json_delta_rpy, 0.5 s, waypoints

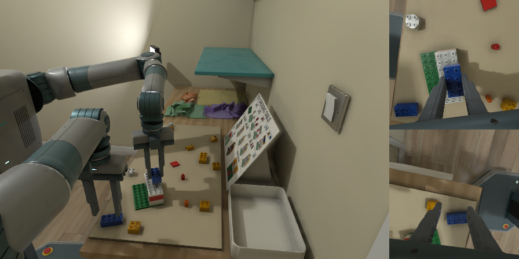R 428 -150 897, 0 0 -100, -100 3 0, 52. L 530 48 876, 0 0 -100, 95 30 0, 30. Base. Camera 658 -642 1384, 1 90 -44, 100 0 2

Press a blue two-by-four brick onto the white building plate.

{"right": {"position": {"x": -0.1, "y": 0.2, "z": 0.0}}, "left": {"position": {"x": -1.8, "y": -3.2, "z": -3.2}, "rotation": {"roll": -0.3, "pitch": 0.0, "yaw": 0.0}, "grip": 0.00}}
